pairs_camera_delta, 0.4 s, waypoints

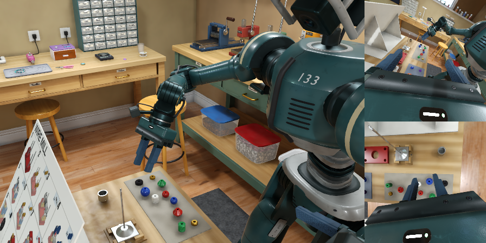R -107 118 931, -36 93 8, -68 -32 65, 38. L 146 174 517, -53 -22 82, 82 -39 42, 110. Base. Camera 630, 0 -90 -44

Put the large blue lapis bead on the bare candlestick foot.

R: position x=+0 y=+29 z=+19 rotation rx=+0.2 ry=+0.0 rz=-0.2 | L: position x=+0 y=+0 z=+0 | base forward=+0 left=+0 turn_left=+0.0
